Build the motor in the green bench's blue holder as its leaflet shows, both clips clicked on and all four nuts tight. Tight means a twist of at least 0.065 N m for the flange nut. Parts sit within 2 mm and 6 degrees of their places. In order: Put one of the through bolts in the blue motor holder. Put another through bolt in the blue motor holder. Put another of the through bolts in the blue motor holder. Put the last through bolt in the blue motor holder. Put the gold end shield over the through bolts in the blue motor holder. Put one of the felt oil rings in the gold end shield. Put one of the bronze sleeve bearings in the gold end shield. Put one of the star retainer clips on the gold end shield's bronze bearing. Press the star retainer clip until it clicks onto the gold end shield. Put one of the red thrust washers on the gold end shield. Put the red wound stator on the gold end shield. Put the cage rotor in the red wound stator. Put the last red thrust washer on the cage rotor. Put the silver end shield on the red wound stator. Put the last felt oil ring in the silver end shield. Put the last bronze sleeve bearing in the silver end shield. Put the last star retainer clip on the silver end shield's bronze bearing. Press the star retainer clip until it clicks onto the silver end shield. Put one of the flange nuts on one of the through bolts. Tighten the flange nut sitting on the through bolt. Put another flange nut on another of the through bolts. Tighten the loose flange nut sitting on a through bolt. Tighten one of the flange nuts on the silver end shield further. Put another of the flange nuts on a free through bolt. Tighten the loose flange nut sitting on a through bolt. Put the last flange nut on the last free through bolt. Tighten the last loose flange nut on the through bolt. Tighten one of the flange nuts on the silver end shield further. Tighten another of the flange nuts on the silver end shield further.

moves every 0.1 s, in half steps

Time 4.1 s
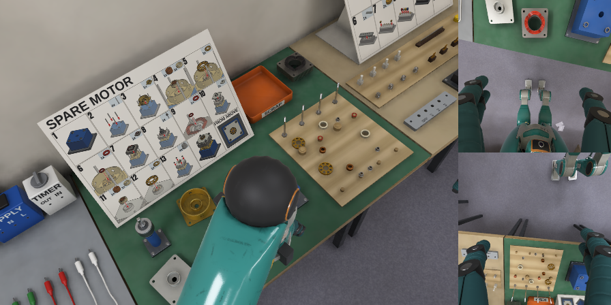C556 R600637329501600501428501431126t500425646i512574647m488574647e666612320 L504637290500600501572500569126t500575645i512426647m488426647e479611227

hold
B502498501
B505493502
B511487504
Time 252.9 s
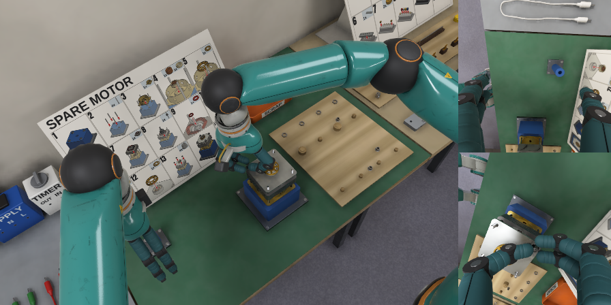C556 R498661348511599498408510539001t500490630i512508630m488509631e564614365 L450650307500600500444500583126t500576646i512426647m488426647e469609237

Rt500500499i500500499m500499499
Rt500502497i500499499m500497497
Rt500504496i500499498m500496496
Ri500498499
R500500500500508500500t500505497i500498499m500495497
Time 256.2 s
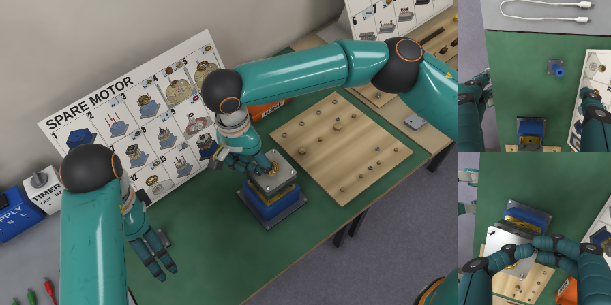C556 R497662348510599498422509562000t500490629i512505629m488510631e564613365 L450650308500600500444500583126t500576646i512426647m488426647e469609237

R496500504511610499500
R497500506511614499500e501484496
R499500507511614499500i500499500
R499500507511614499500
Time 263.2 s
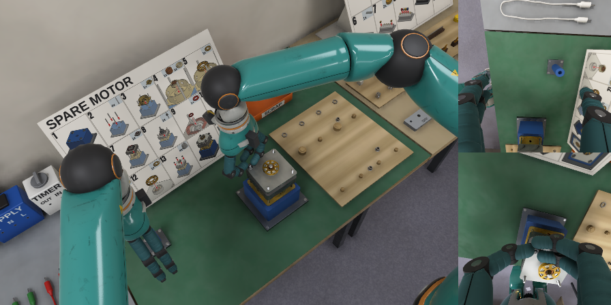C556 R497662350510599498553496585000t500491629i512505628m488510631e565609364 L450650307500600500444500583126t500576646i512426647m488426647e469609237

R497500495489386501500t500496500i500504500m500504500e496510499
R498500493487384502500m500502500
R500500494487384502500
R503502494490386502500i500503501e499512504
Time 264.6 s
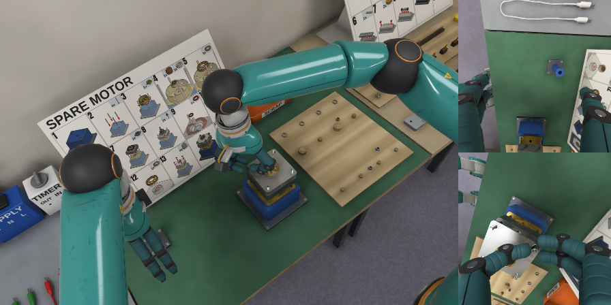C556 R498662348510599498409510541008t500487629i512512630m488512631e564614365 L450650307500600500444500583126t500576646i512426647m488426647e469609237

R500500500500494500500t500504500i500496500m500496500
Rt500505500i500495500m500495500
Rm500495500
Rt500501500i500495500m500495500
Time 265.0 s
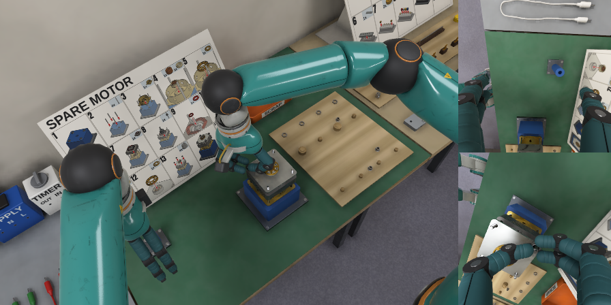C556 R498662348510599498408510538001t500490630i512508630m488510631e564614365 L450650307500600500444500583126t500576646i512426647m488426647e469609237

Rt500500499i500500499m500498499
Rt500502498i500499499m500497498
Rt500505497i500499499m500496497
Rt500505497i500498499m500496497
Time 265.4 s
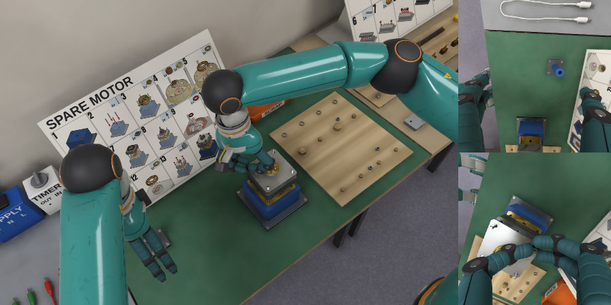C556 R498662348510599498408510538000t500490629i512506629m488509631e564614365 L450650307500600500444500583126t500576646i512426647m488426647e469609237

R500500500500508500500t500506497i500497499m500495497
R499500501506548500500m500494497
R496500504508590500500e501486496
R496500504511612499500m500493496
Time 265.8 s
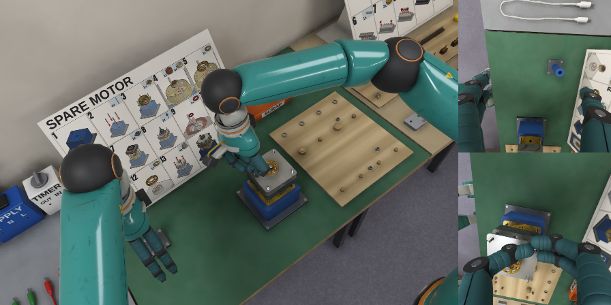C556 R497662348510599498434508575000t500491629i512504629m488510632e564613365 L450650307500600500444500583126t500576646i512426647m488426647e469609237

R497500506511616499500
R497500506510616498500e500486494
R499500507510616498500
R500500506513616498500
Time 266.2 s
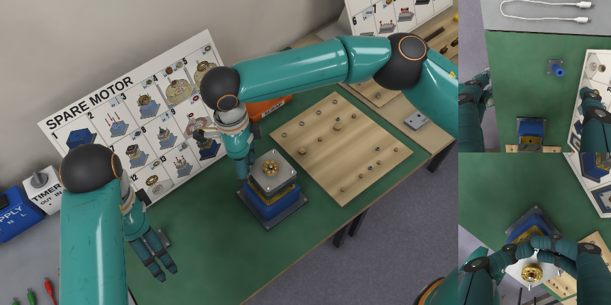C556 R497662349510599498515501599000t500491629i512503629m488510632e564610364 L450650307500600500444500583126t500576646i512426647m488426647e469609237

R502500507513616498500
R503500505513616498500e508482497
R503500505510602498500t500503498m500494497
R501500501503522500500t500501500m500498499
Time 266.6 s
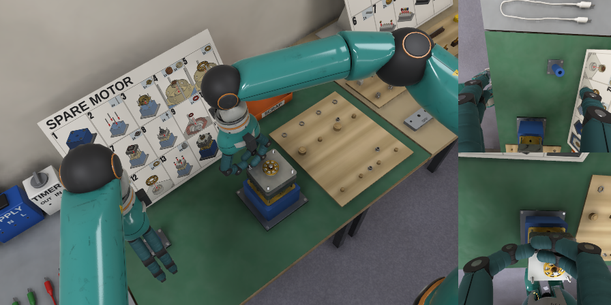C556 R497662350510599498578493562000t500491629i512503629m488510632e565607363 L450650307500600500444500583126t500576646i512426647m488426647e469609237

R499500499493434502500t500499500i500501500m500501500
R497500495490392502500t500498500i500502500m500502500
R497502495489386501500t500496500i500504500m500504500e497512500
R498500493489386501500i500504500
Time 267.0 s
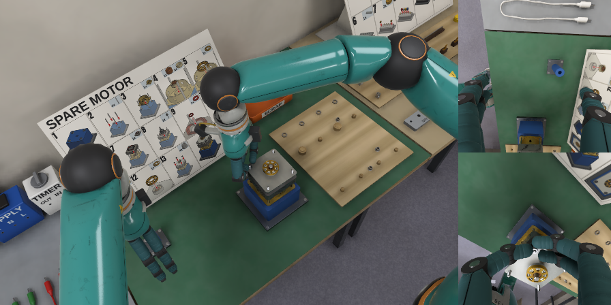C556 R497662350510599498512501599003t500488629i512506628m488512632e564610364 L450650307500600500444500583126t500576646i512426647m488426647e469609237

R500500494487386502500
R501502493487384502500i500504501e497510503
R503500494489384501500i500504501m500499499
R504498493490386502500i500503502
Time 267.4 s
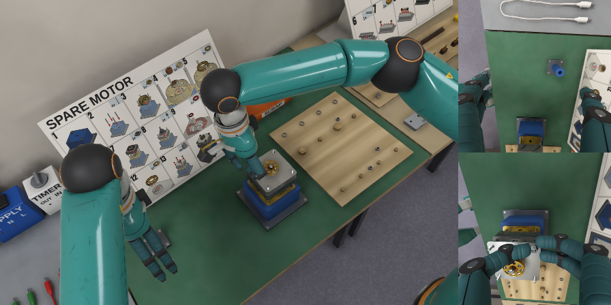C556 R497662348510599498433508574007t500487629i512510629m488513632e564612364 L450650307500600500444500583126t500576646i512426647m488426647e469609237

R504500496490394502500t500505500i500497502m500494499
R504500498493432502500
R500500500497476500500t500505500i500495500m500494499
R500500500t500499500i500498500m500499500
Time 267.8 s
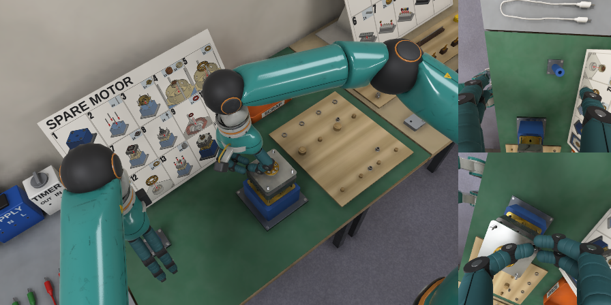C556 R498662348510599498409510541001t500490630i512507631m488510632e564614365 L450650308500600500444500583126t500576646i512426647m488426647e469609237

Rt500501498i500499499m500498498
Rt500503497i500498498m500496497
R500500500500508500500t500505497i500497498
R499500501504546498500e503492497
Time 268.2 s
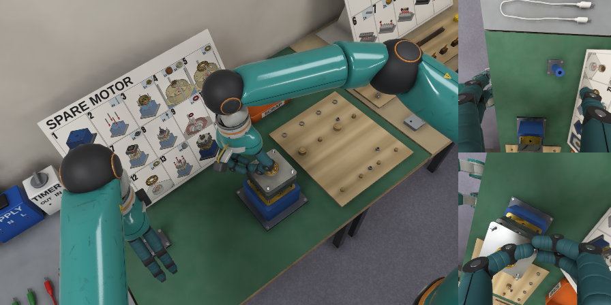C556 R498662348510599498412510547000t500490629i512504629m488510631e564615365 L450650307500600500444500583126t500576646i512426647m488426647e469609237

R496500504510590498500m500494497
R495500506511612499500e500486494
R496500504511614499500e501486496
R499500507511614499500
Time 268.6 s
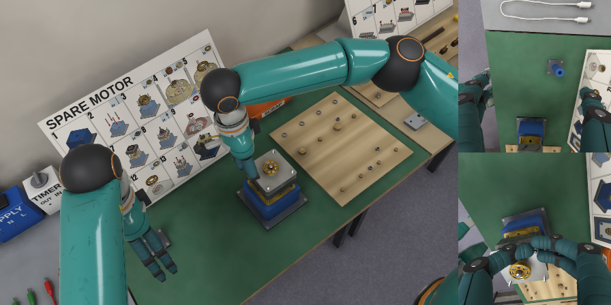C556 R497662349510599498474504596000t500491629i512504629m488510631e564612364 L450650307500600500444500583126t500576646i512426647m488426647e469609237

R499500507511614499500
R502500507511616497500e504486496
R502500507511616497500
R503500505511614499500
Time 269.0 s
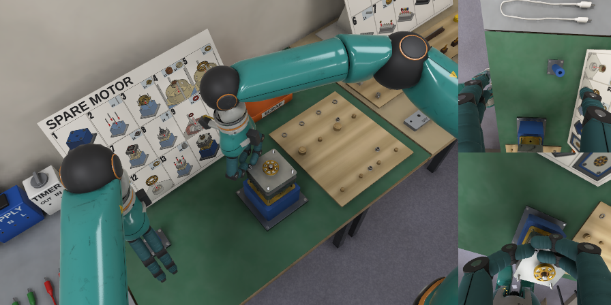C556 R497662350510599498556496583000t500491629i512504629m488510631e564609363 L450650307500600500444500583126t500576646i512426647m488426647e469609237

R504500504511598499500t500503498m500495497e508484500
R501500501503520500500t500501500m500498499
R497500497493434502500t500499500i500501500m500501500
R497502495489394501500t500497500i500502500m500502500
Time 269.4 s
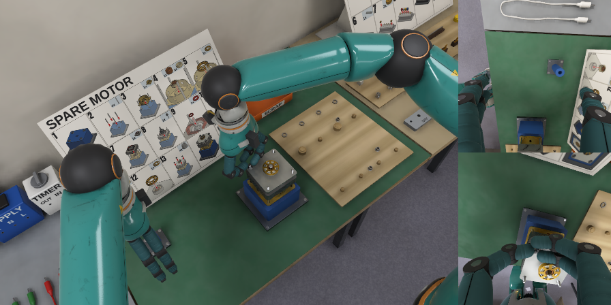C556 R497662350510600498552497585000t500491629i512504629m488510631e565609364 L450650307500600500444500583126t500576646i512426647m488426647e469609237

R497502495489386501500t500496500i500504500m500504500e496510499
R498500493489386501500m500503500
R500498494489386503500
R503502494487384502500i500504501m500500499
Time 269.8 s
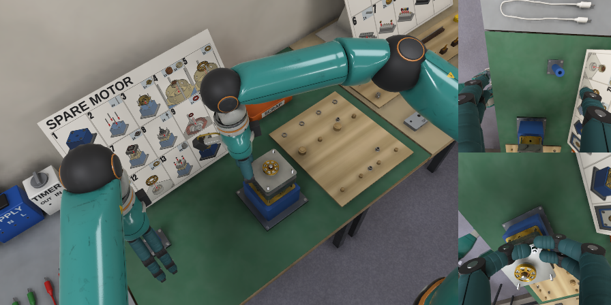C556 R497662349510600498470505595006t500487629i512507629m488513631e564612364 L450650307500600500444500583126t500576646i512426647m488426647e469609237

R503500494489384501500i500504501e499508501
R503500494489386501500i500504501
R504498496490394502500m500499500
R504500498493432502500
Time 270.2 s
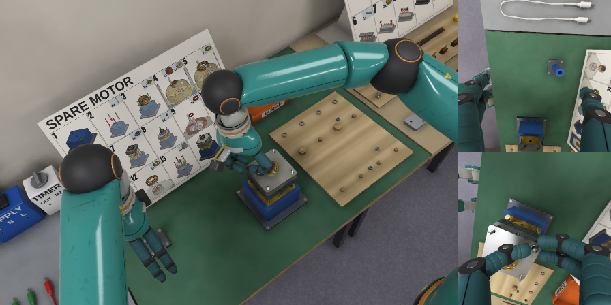C556 R498662348510599498411510545008t500487629i512511630m488513631e564614365 L450650307500600500444500583126t500576646i512426647m488426647e469609237

hold
hold
hold
R499500499500498500500
R499500499500496500500t500504501i500496501m500496500
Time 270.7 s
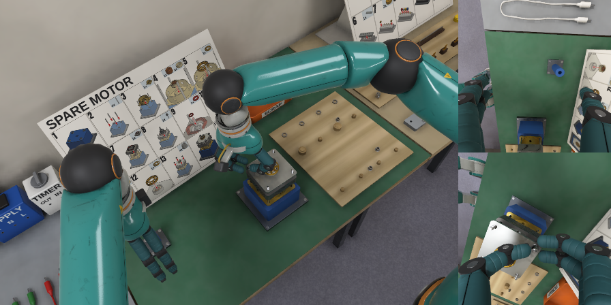C556 R498662348510599498409510540008t500487629i512512630m488512631e564614365 L450650307500600500444500583126t500576646i512426647m488426647e469609237

Rt500505501m500495500
Rt500505500i500495500m500495500
Rt500505500i500495500m500495500
Rt500501498i500499499m500498498
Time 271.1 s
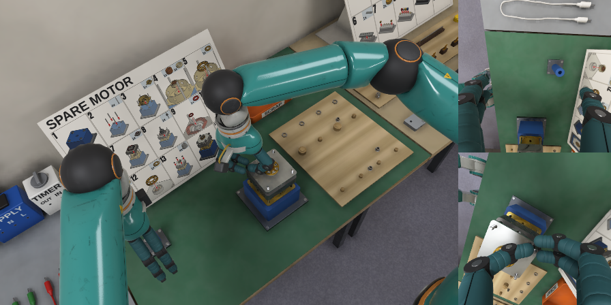C556 R498662348510599498409510539001t500490631i512507631m488509632e564614365 L450650307500600500444500583126t500576646i512426647m488426647e469609237

Rt500503496i500499498m500496497
R500502500501508499500t500505495i500499498m500495496
R499500501504548498500t500505496e498492496
R497500503508590500500i500498499m500494497
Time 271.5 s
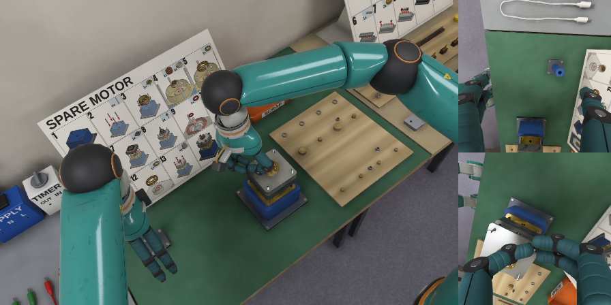C556 R498662348511599498416510553000t500490630i512505629m488509631e564614365 L450650307500600500444500583126t500576646i512426647m488426647e469609237

R496500504511610499500
R497500506513616498500e498486493
R497500506513616498500t500505497
R499500507511616499500
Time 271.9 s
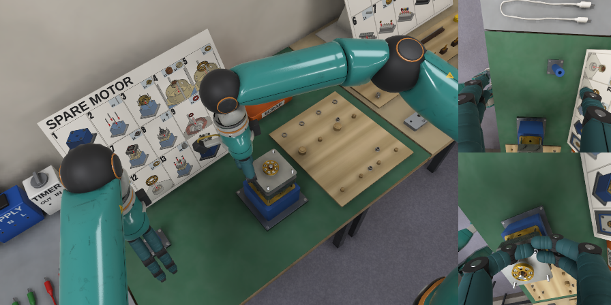C556 R497662349510599499483503599000t500490629i512504628m488510631e564611364 L450650307500600500444500583126t500576646i512426647m488426647e469609237

R502500507511616499500e504484498
R503500508511616499500
R503500505511616499500
R504500504510600498500t500504498m500495497
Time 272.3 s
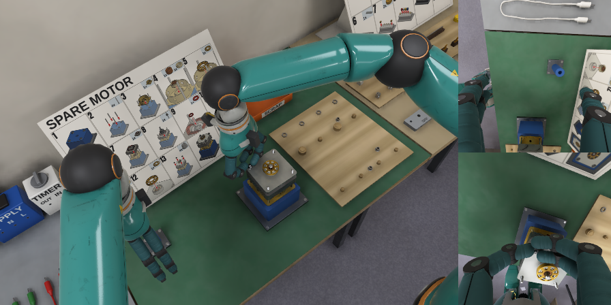C556 R497662350510599498565495576000t500491629i512504628m488510632e565609364 L450650307500600500444500583126t500576646i512426647m488426647e469609237

R501500501501520499500t500501499m500498499e500494497
R497500497494434500500t500499500i500501500m500501500
R497500495490392502500t500497500i500502500m500502500
R497502495487386502500t500496500i500504500m500504500
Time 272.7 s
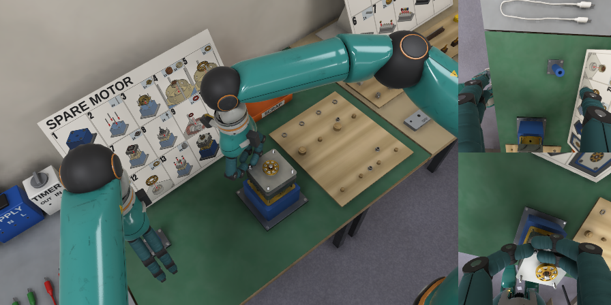C556 R497662350510599498543497590001t500490629i512505628m488510632e564610364 L450650307500600500444500583126t500576646i512426647m488426647e469609237

R500500494489386501500m500503500e497508500
R500500494489384501500i500504501
R500498492487384502500i500504501m500500499
R503502494487386502500i500504502
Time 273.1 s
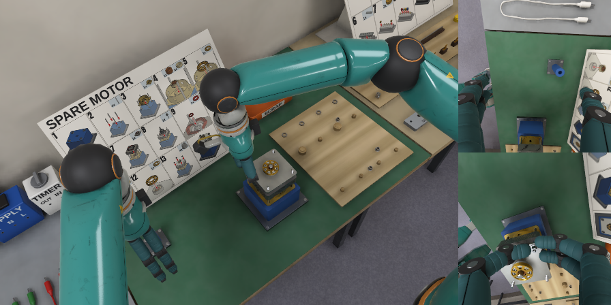C556 R497662349510599498459506591007t500487629i512509629m488513631e564612364 L450650307500600500444500583126t500576646i512426647m488426647e469609237

R504502496489386501500e502510504
R504500496490394502500t500505500i500497501m500495499
R501498496493432502500m500495500
Rt500505500i500495500m500495500
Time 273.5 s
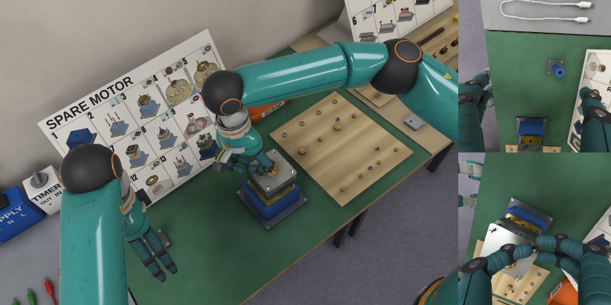C556 R498662348510599498410510542002t500490629i512509630m488510630e564614365 L450650307500600500444500583126t500576646i512426647m488426647e469609237

Rt500499500i500495500m500498500
Rt500501499i500500499m500498499
Rt500503498i500500499m500497498
R500500500501508499500t500505496i500499498m500496497
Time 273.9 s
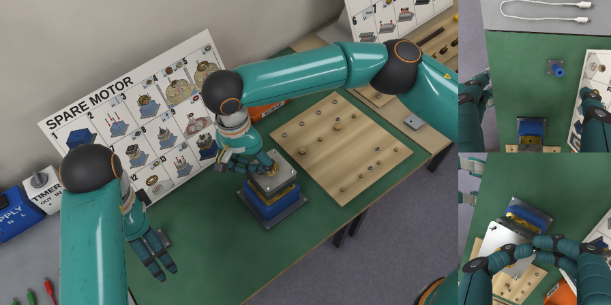C556 R498662348510599498409510541001t500490630i512506630m488509631e564614365 L450650307500600500444500583126t500576646i512426647m488426647e469609237

R499500501504546498500t500505497
R497502503508590500500t500505497i500498499m500495497e500490497
R497500506511610499500
R497500506513614498500e500488494
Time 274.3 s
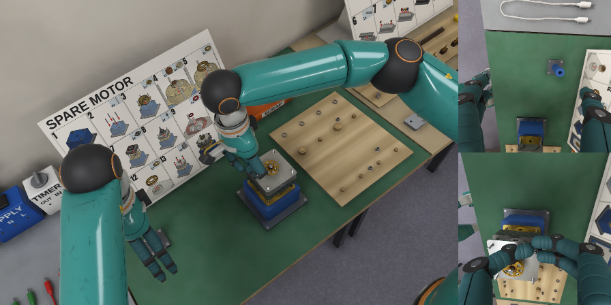C556 R497662348510599498444507583000t500491629i512505628m488510631e564613364 L450650307500600500444500583126t500576646i512426647m488426647e469609237

R497500506513616498500m500494497
R499500507511616499500e503484497
R502500507511614499500
R502500507511614499500
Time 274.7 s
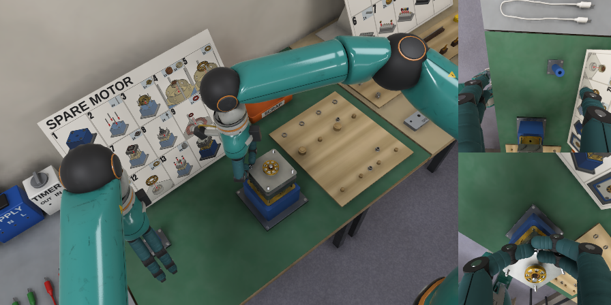C556 R497662350510599498527499596000t500491629i512504628m488510631e564610364 L450650307500600500444500583126t500576646i512426647m488426647e469609237

R503500505511614499500e506486500
R504500504510600498500t500503498m500495497
R501500501501520499500t500501499m500498499
R499500499494434500500t500499500i500501500m500501500
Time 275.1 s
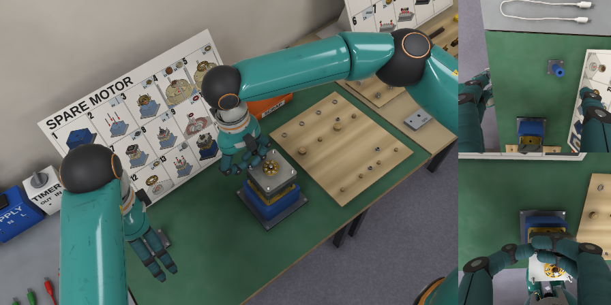C556 R497662350510599498574494567000t500491629i512504628m488510631e565609364 L450650307500600500444500583126t500576646i512426647m488426647e469609237

R497500495490394502500t500498500i500502500m500502500e496506499
R498500493487386502500t500496500i500504500m500504500
R498500493487384502500t500497500m500502500
R500500494489384501500i500503500
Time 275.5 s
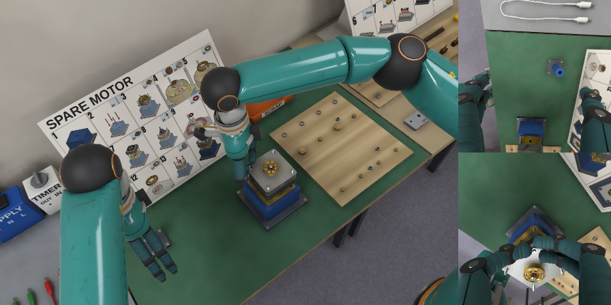C556 R497662349510599498501502600005t500488629i512507628m488513631e564611364 L450650307500600500444500583126t500576646i512426647m488426647e469609237

R501500493489386501500i500503501e497508500
R503500494487386502500i500503502
R504500496487386502500i500503502
R504500496490394502500
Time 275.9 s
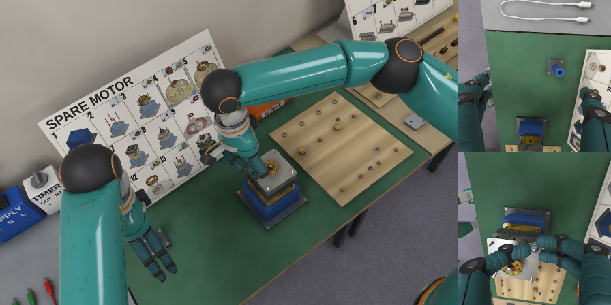C556 R497662348510599498425509566007t500487629i512511630m488513631e564614365 L450650307500600500444500583126t500576646i512426647m488426647e469609237

R503500497494432500500
hold
hold
R500500500500500500500
Ri500501500
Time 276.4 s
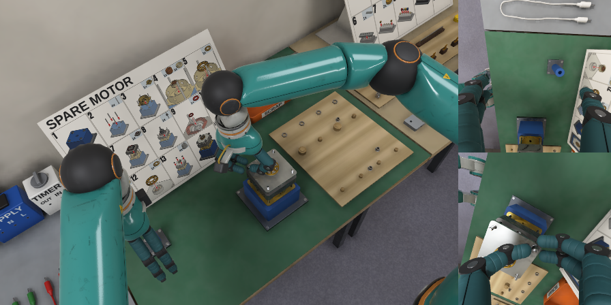C556 R498662348511599499409510540008t500487629i512511630m488513631e563615365 L450650307500600500444500583126t500576646i512426647m488426647e469609237

R500496500t500499500m500500499
R504474501500498500500i500501500e505480497
R517454502499492501500
R554464508499468501500
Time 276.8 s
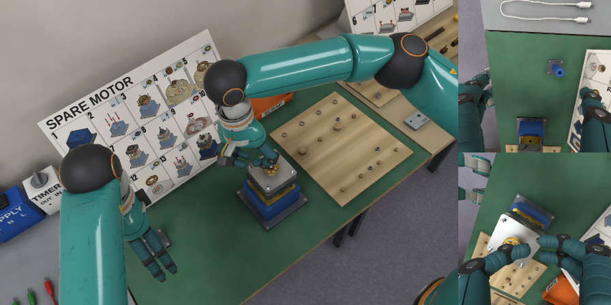C556 R501656348510600499407510535009t500486629i512512630m488513630e565611365 L450650307500600500444500583126t500576646i512426647m488426647e469609237

R594486514500442503500
R613496521499432504500
R617500519497430503500e603504565
R613516518499428501500e604508555
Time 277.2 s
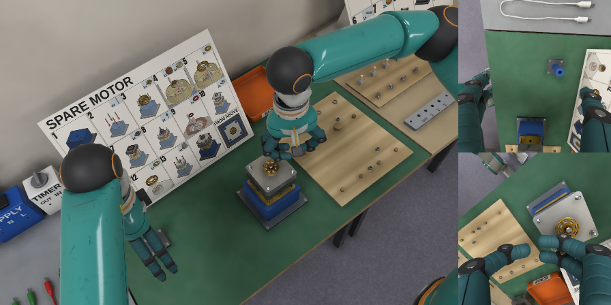C556 R525656353506600503401506486009t500486629i512513630m488513630e585611380 L450651308500600500444500583126t500576646i512426647m488426647e469609237

R609530517497428500500e606518549
R603548517496430502500e603528541
R599562516494430500500e601536534
R594568514494430500500e599534524
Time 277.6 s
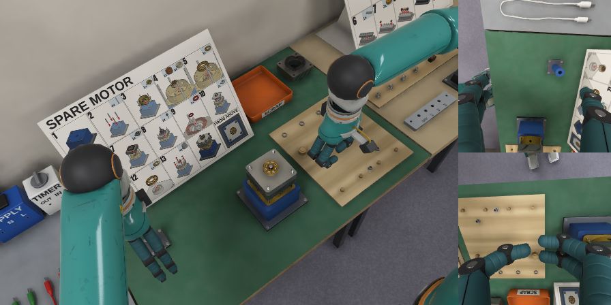C556 R546667356503600503422504437009t500486629i512513630m488513630e607617389 L450650308500600500444500583126t500576646i512426647m488426647e469609237

R593568516496430502500e603528514
R593570516496430502500e606522504
R590568516496432502500
R577558513497440500500
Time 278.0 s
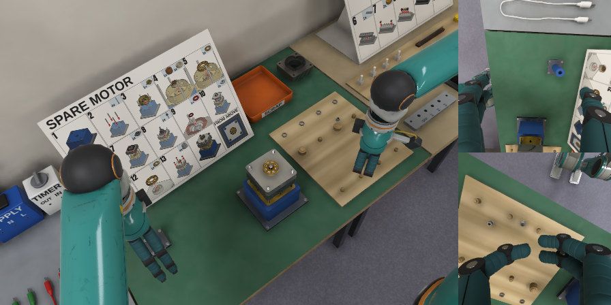C556 R566682360500600501463501407009t500486629i512513630m488513630e631622391 L450650308500600500444500583126t500576646i512426647m488426647e469609237

R561544509497452500500
R534524507497472500500
R511508502
hold
